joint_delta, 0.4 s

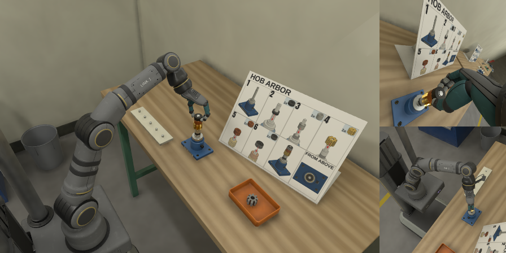R joints -17 21 -4 57 -34 89 69, 535 18 161, 0 0 -100, 50 -86 0, 24, tips 13 21 104, 20 58 105, 5 58 105. Torso joints 349. Base. Camera 60 -607 781, 44 62 -65, 82 -57 1

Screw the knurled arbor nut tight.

R500499500500500501499509t500495501i501505501m500505500 B500500500
